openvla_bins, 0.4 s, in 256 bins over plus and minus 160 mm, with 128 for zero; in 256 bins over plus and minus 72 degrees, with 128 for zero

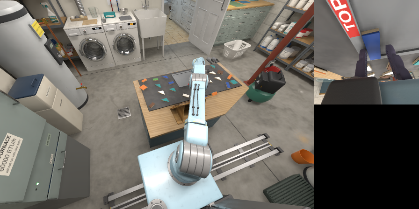R 370 -225 1057, 22 50 83, -32 -77 55, 35. Base. Camera 744, 0 -60 -80

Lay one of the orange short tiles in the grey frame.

119 123 117 128 128 127 125 128 128 128
